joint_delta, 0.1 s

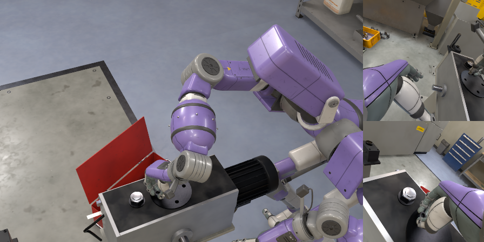R joints 160 6 -112 78 90 -103 133, 652 -44 640, 0 0 -100, 36 -93 0, 7, tips 16 37 123, 23 59 124, 5 57 124, -10 40 62. L joints 58 71 11 144 80 -75 95, 489 177 676, 7 -74 -66, -91 -32 27, 96, tips 15 12 123, 21 -106 124, 4 -106 125, -13 -107 122. Torso joints 5. Camera 959 648 1690, -33 -62 -71, -90 43 4

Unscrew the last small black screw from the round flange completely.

R500590537642389588336493t502524489i498488496m499488494r500500497 L503502497500501500502500 T499
